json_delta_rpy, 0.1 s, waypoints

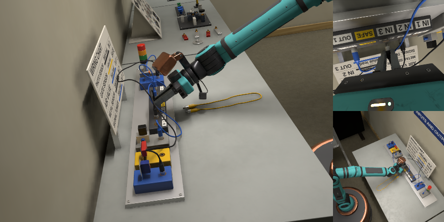R 745 -283 81, 89 -7 -44, 9 100 2, 12. Camera 1005 703 627, -24 -83 -50, -93 35 -14

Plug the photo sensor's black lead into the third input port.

{"arm": {"position": {"x": 0.9, "y": 0.1, "z": -6.6}, "grip": 0.00}}
